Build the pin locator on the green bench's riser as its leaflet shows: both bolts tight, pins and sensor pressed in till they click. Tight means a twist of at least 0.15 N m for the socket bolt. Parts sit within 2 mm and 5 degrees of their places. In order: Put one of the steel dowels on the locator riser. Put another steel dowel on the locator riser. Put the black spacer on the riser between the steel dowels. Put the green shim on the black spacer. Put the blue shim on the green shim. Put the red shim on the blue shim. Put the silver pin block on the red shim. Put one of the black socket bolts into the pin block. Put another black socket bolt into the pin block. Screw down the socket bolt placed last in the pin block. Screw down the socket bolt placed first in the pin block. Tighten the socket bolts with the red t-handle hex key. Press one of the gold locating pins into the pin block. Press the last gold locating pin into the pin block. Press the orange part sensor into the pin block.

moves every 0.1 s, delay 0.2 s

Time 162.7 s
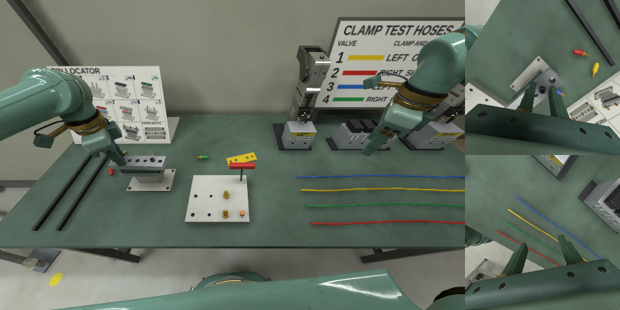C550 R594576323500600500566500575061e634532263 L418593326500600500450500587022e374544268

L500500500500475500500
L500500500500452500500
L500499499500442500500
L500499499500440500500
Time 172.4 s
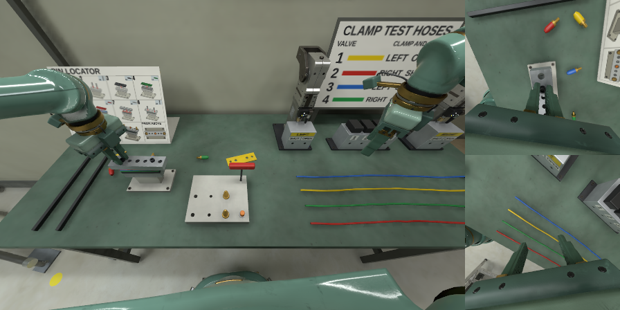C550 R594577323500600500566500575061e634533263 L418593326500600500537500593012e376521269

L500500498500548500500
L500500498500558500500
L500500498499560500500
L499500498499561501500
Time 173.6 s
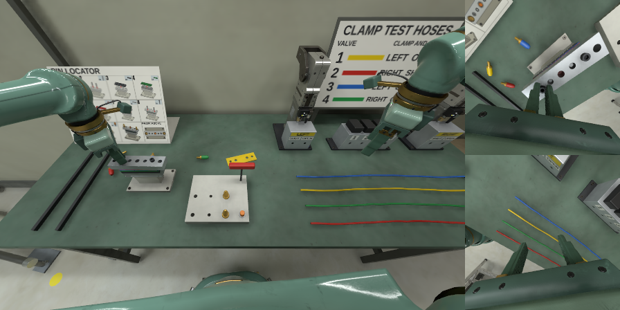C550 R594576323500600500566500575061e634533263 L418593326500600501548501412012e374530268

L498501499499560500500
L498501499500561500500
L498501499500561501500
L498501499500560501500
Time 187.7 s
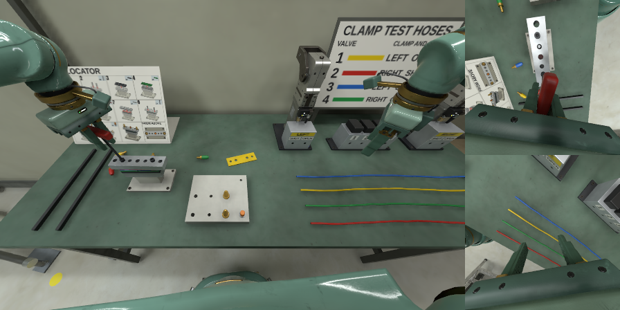C550 R594577323500600500566500575061e634533263 L416577327500600500461500408016e374523267

hold
L501500501500524500500e501501502
L502500503500545500500
L501500502500534500500
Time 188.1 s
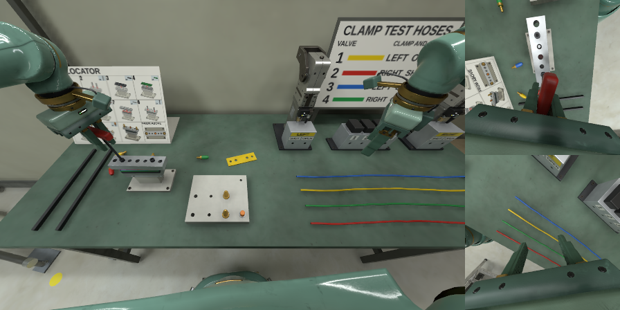C550 R594576323500600500566500575061e634533263 L416577327500600500449500414016e374523267

L500500501500513500500
hold
hold
L501500501500512500500
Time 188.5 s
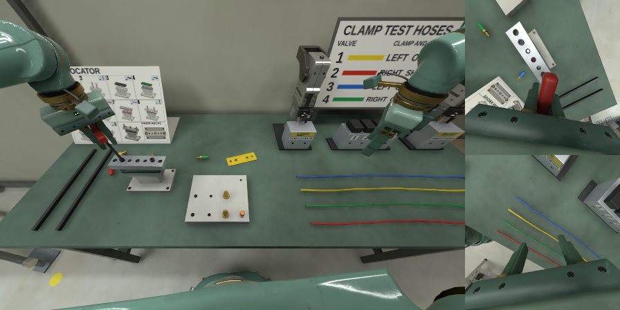C550 R594576323500600500566500575061e634533263 L417577328500600500427500432017e375524268

L501500501500522500500
L501500501500517500500
hold
hold
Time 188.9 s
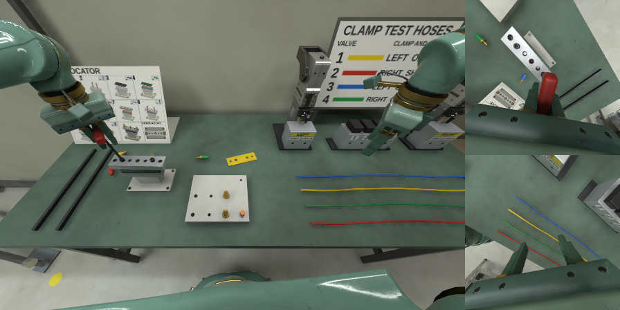C550 R594576323500600500566500575061e634533263 L417577328500600500416500446017e375525269

L500500500500493500500
L499500500500485500500
L499500499500487500500
hold
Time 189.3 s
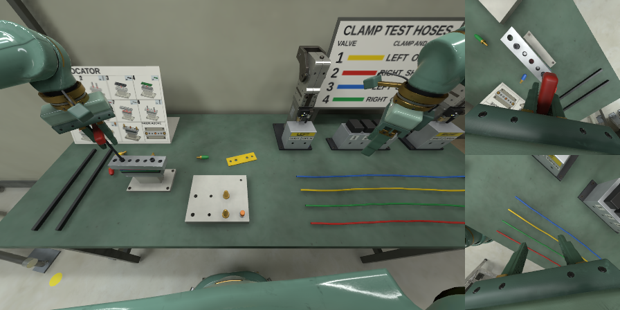C550 R594576323500600500566500575061e634533263 L417577328500600500421500439017e375525269

hold
hold
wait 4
L501490499
L506481499500498500500
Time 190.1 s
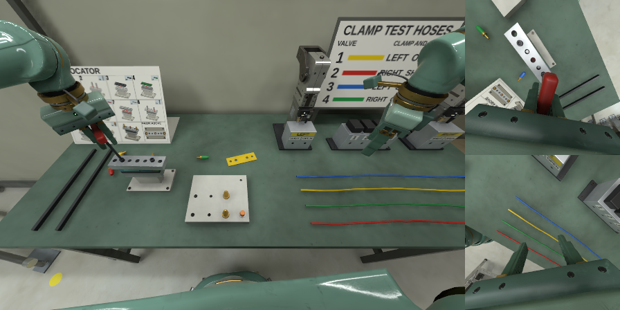C550 R594576323500600500566500575061e634533263 L417577328500600500424500435016e375525268

L523484500500494500500
L540494500500490500500
L552503500500486500500
L558508499500484499500e527487528
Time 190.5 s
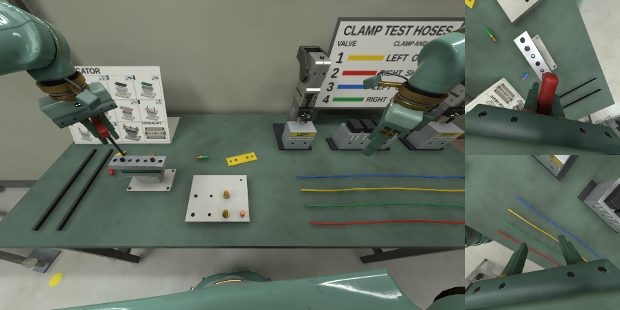C550 R594576323500600500566500575061e634533263 L426572328500600500429500429016e379520273

L559510499500485499500
L559511499501485499500
L560511499501484499500
L559511500500484500500
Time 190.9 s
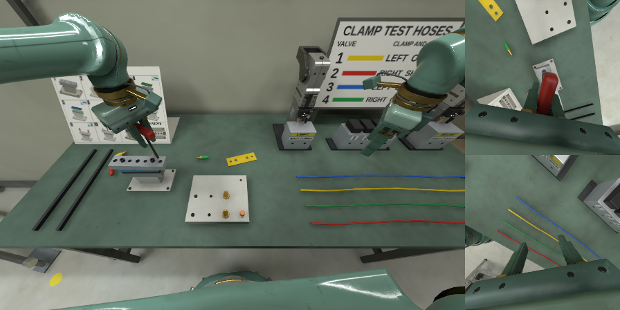C550 R594577323500600500566500575061e634533263 L448576327500600500445500416016e388517282

L560511500500484499500
L560511499501484499500
L560510499501484499500
L560511500500484499500
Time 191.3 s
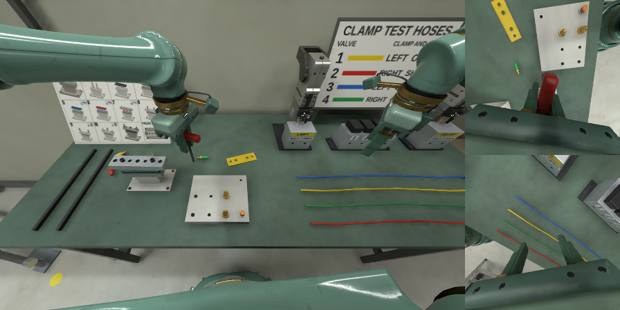C550 R594577323500600500566500575061e634533263 L473581326500600500467500406016e407514294

L557513500500485499500
L552516500501487499500e550504509
L539523499501490499500
L524528500501493499500
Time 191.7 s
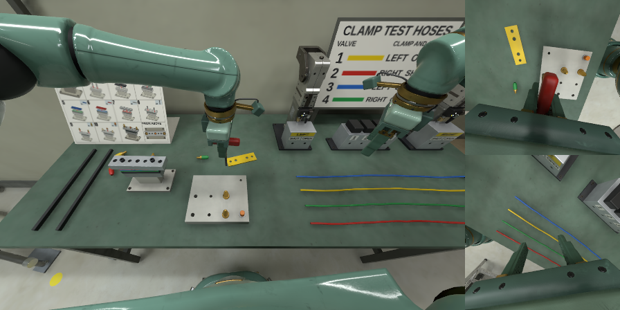C550 R594577323500600500566500575061e634533263 L498587326500600499489499401016e429514301

L512527500
L504522500
L501512500
L500504500
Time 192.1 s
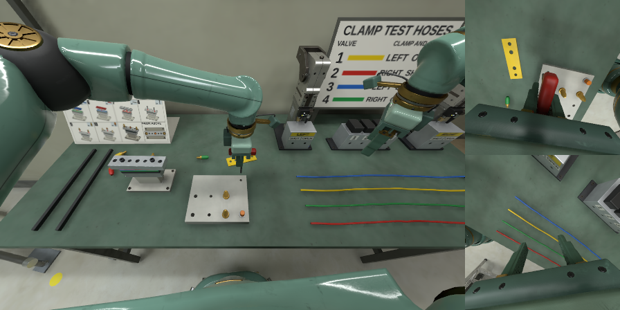C550 R594577323500600500566500575061e634533263 L508599325500600500498500400016e442521303

hold
hold
L499503493
L499506487
L499507489
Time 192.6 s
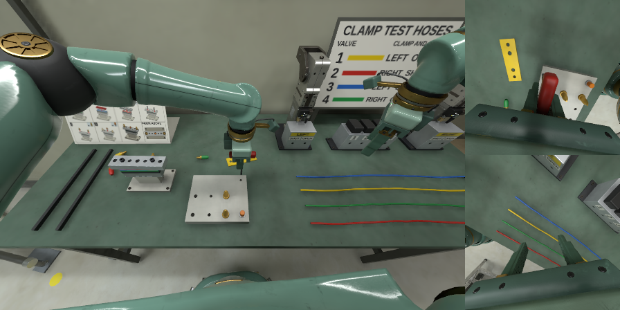C550 R594577323500600500566500575061e634533263 L508600325500600500497500400016e442522304

L499506495
L500506499
L500505500
L500503500
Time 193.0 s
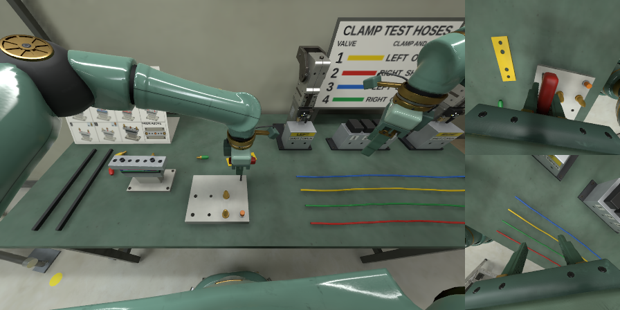C550 R594577323500600500566500575061e634533263 L507603322500600500497500400016e442523304

hold
hold
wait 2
L500506499
L500512499
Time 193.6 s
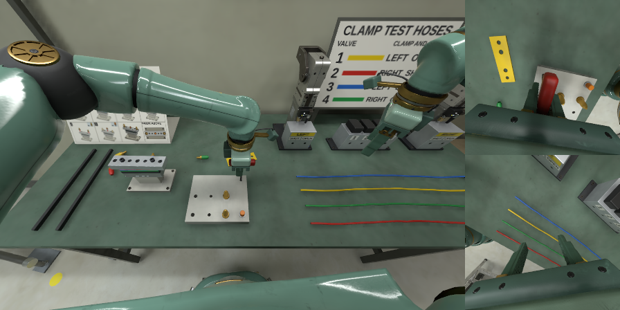C550 R594577323500600500566500575061e634533263 L508605322500600500497500400016e442524304

L500511500
L500507500
L500503499
L499501499
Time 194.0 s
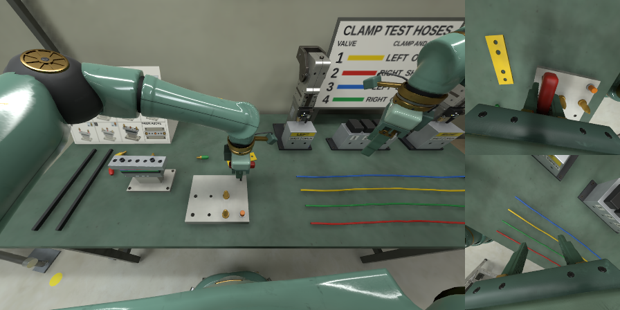C550 R594577323500600500566500575061e634533263 L508608322500600500497500400016e442526304

hold
hold
L500501499500499501523
hold
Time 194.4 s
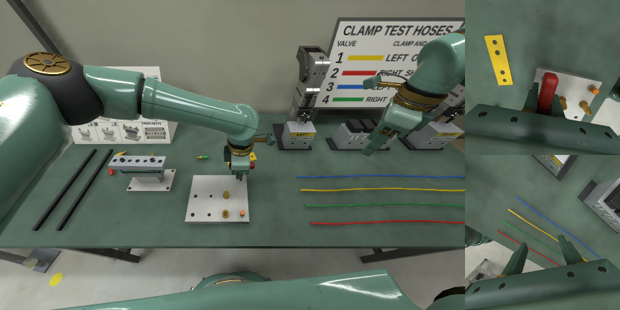C550 R594577323500600500566500575061e634533263 L508609322501600500497500400016e442527305

L500500500500500500500
hold
hold
hold
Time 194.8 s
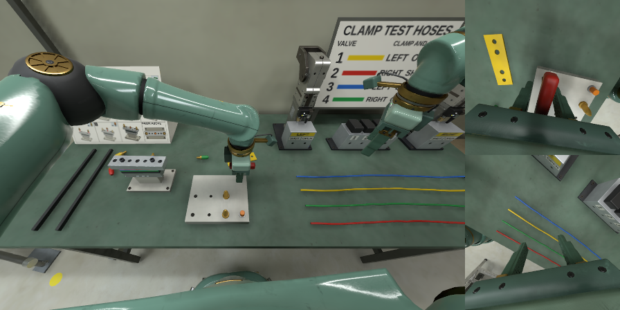C550 R594577323500600500566500575061e634533263 L508609322500600500498500400039e442527305

hold
L500487499
L499473499
L499458500
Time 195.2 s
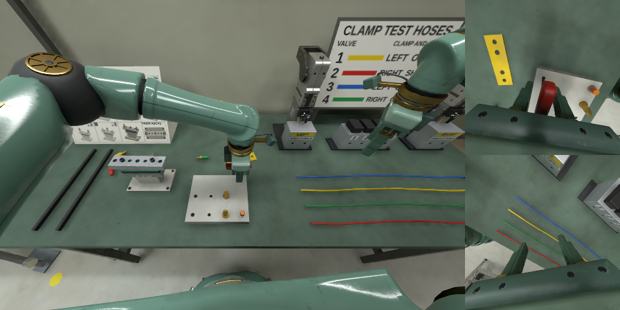C550 R594577323500600500566500575061e634533263 L508609322500600500498500400039e442527305

L499452499500503500494
L498463495499512500500
L495480492499522500500e491490497
L493493491500529500500e489502500
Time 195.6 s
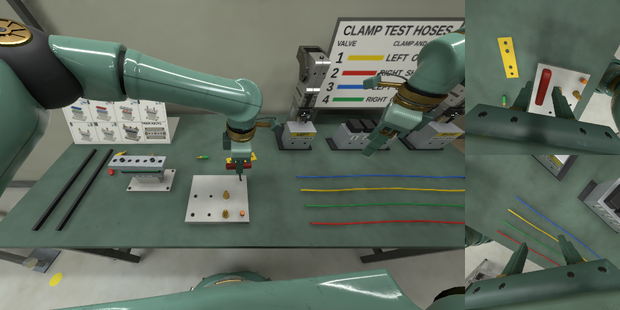C550 R594577323500600500566500575061e634533263 L507594322501600501496501400033e440517303

L493500488500533500500e488510502
L492503488500535501500e487512502
L492503488500535501500e489513502
L492503488500534500500e488511501
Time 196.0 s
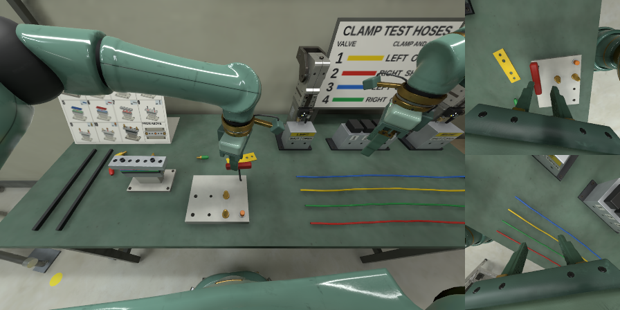C550 R594577323500600500566500575061e634533263 L504589317501600500452500412033e434518303

L492503487500534500500e488513501
L492502488500534500500e490514501
L492503488500534500500e491515501
L493506489500533500500e490513500
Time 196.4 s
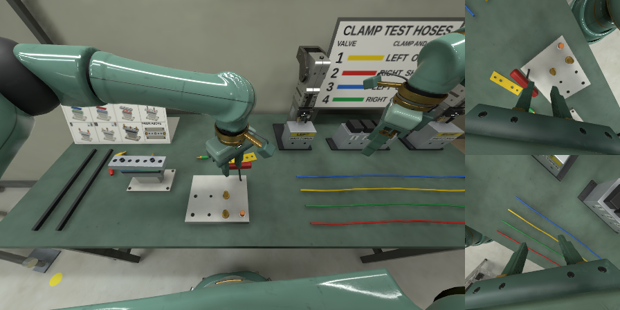C550 R594577323500600500566500575061e634533263 L501590312500600500414500448033e429524303

L493510489499530500500e491515500
L495518492500522500500e495520501
L497525494500514500500e497524501
L498525497500507500500
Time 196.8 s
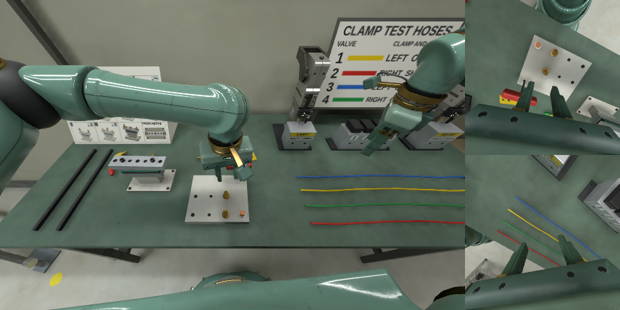C550 R594577323500600500566500575061e634533263 L498594308501600500400501492033e425531304

L499521498
L500513499
L500504500500500500500
hold
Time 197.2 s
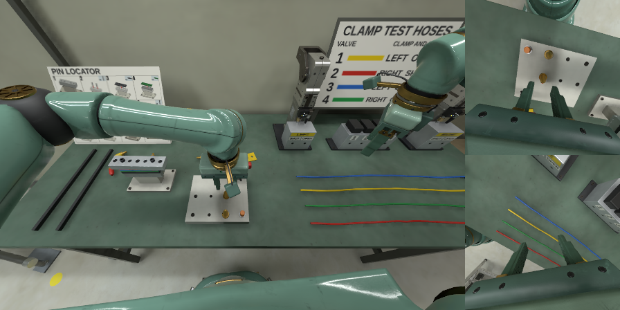C550 R594577323500600500566500575061e634533263 L497603307501600500400501502033e425538304

hold
hold
L499508499
L498516499
L498519499
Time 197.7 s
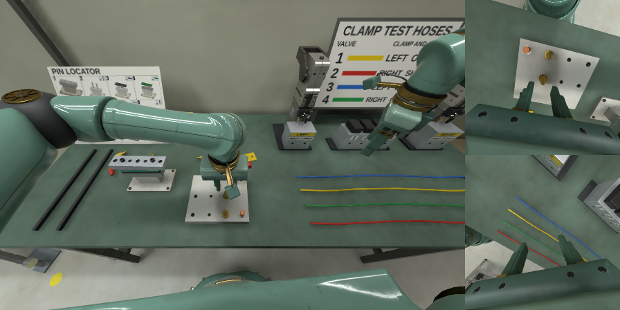C550 R594577323500600500566500575061e634533263 L497604307501600500400501502033e425539304

L499518500
L500517500
L500515499
L500509499
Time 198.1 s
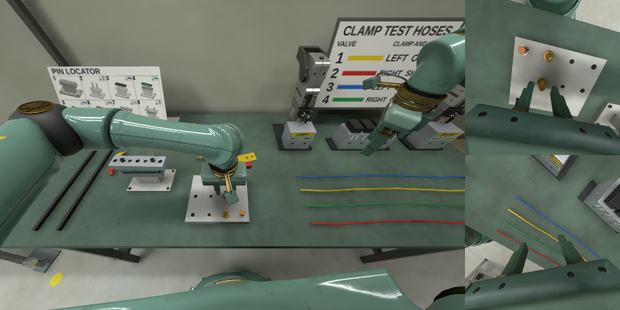C550 R594577323500600500566500575061e634533263 L497613307500600500400500502033e425545303

hold
hold
L500499500500500500467
hold
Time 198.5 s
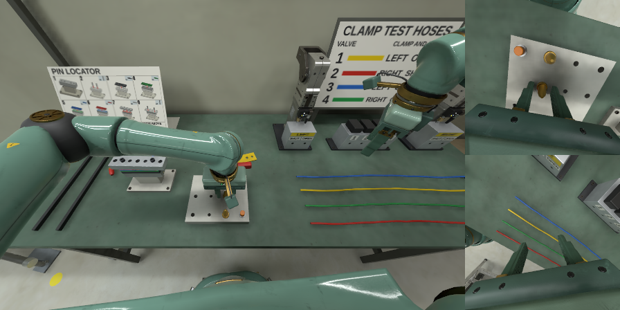C550 R594577323500600500566500575061e634533263 L497616307500600500400500502033e425547303

hold
hold
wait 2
L500486499
L499471500500499500500
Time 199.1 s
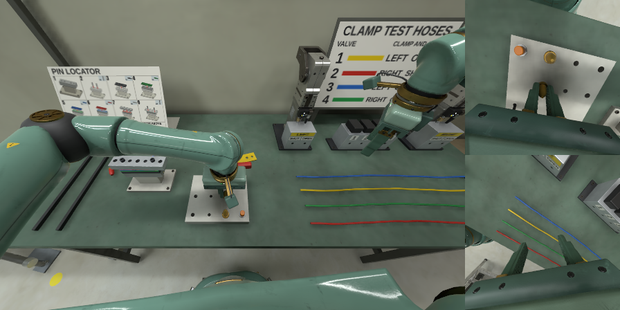C550 R594577323500600500566500575061e634533263 L497616307500600500400500502015e425547303

L494461502500495500500
L487459505500488500500
L476468510500478500500
L465479514499469501500
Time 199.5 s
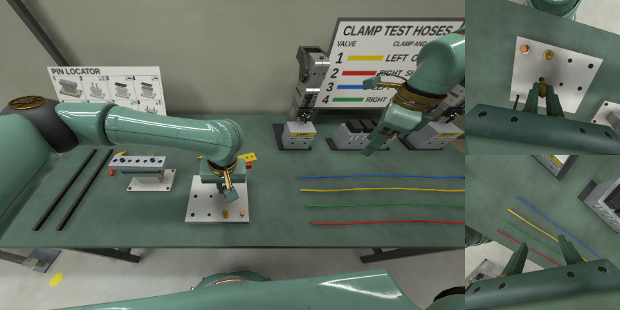C550 R594577323500600500566500575061e634533263 L496606307501600500400501498015e423539303

L460485517499465501500
L459486517500463500500
L459486517500463500500
L459487517500463501500
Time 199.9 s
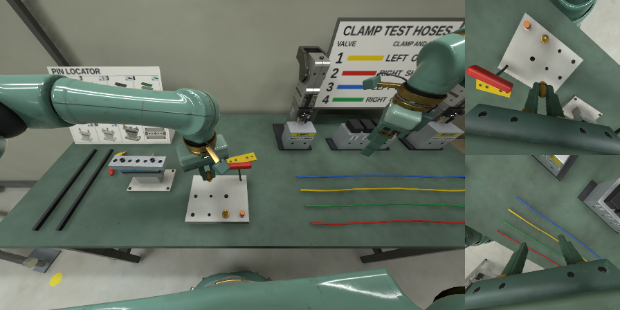C550 R594577323500600500566500575061e634533263 L480594314501600500412500452015e408527298

L459487518500463501500
L459487518500463501500
L460487517500464501500
L463488516500467500500
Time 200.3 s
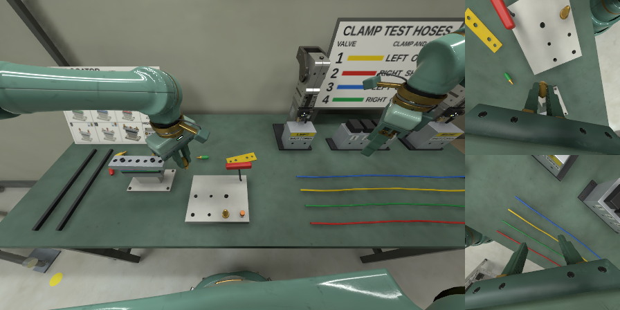C550 R594577323500600500566500575061e634533263 L465590321501600500445501416015e399522292

L471491512500474500500
L480494508500482501500
L490496504500491501500
L497498501
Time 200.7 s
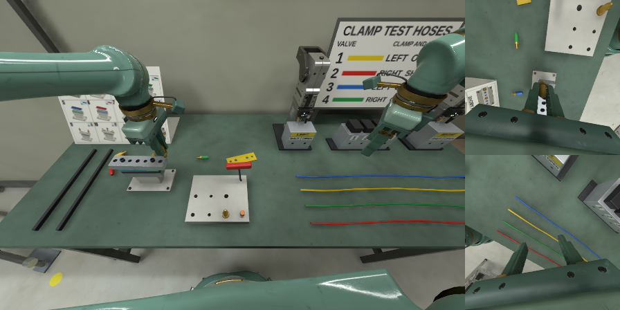C550 R594577323500600500566500575061e634533263 L449585329501600500494500400015e391518285

hold
hold
L500502494
L500503490
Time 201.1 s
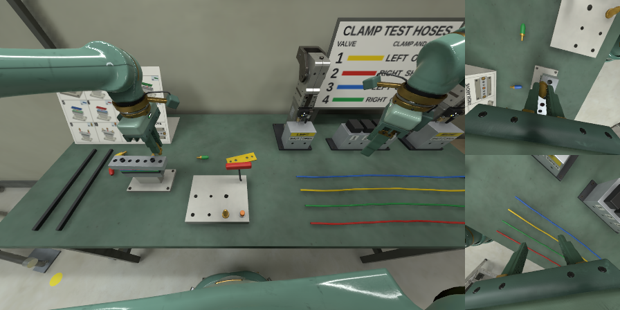C550 R594577323500600500566500575061e634533263 L447584330500600500498500400015e391518285

L500504489
L500503491
L500504494
L500505498
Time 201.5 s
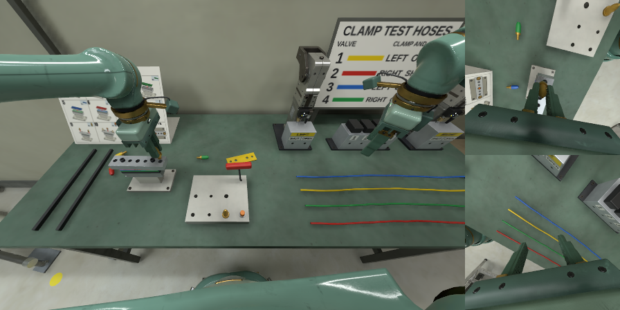C550 R594577323500600500566500575061e634533263 L447586326500600500498500400015e389518283

L500506499
L500505500
hold
L500501499
